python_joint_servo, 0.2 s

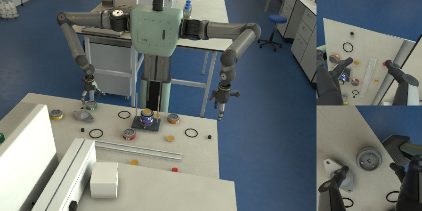R joints 73 89 -128 127 -42 -30 -32, 213 -403 70, -1 -1 -100, -83 55 0, 101, tips 0 -60 145, 23 100 132, 0 58 147, -23 99 133. L joints 124 64 -131 102 -78 13 -45, 484 427 312, -2 -1 -100, 98 18 -2, 80, tips 0 49 145, 23 -102 129, 0 -48 147, -23 -103 129. Torso joints 882. Base. Camera 1697 246 1162, -81 -9 -58, -16 98 7
right.servo_j([1.275, 1.554, -2.239, 2.218, -0.731, -0.531, -0.553])
right.gripper.move(0.101)
right.move_thumb(0.000, -0.060, 0.145)
right.move_index(0.023, 0.100, 0.132)
right.move_middle(0.000, 0.058, 0.147)
right.move_ring(-0.023, 0.099, 0.133)
left.servo_j([2.160, 1.109, -2.286, 1.784, -1.355, 0.230, -0.786])
left.gripper.move(0.080)
left.move_thumb(0.000, 0.049, 0.145)
left.move_index(0.023, -0.102, 0.129)
left.move_middle(0.000, -0.048, 0.147)
left.move_ring(-0.023, -0.103, 0.129)
torso.move(0.882)
base.move(0.000, 0.000, 0.000)

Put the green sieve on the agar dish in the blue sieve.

right.servo_j([1.262, 1.537, -2.246, 2.199, -0.705, -0.529, -0.560])
right.gripper.move(0.102)
right.move_thumb(0.000, -0.061, 0.145)
right.move_index(0.023, 0.104, 0.128)
right.move_ring(-0.023, 0.103, 0.129)
left.move_middle(0.000, -0.049, 0.146)
left.move_ring(-0.023, -0.103, 0.128)
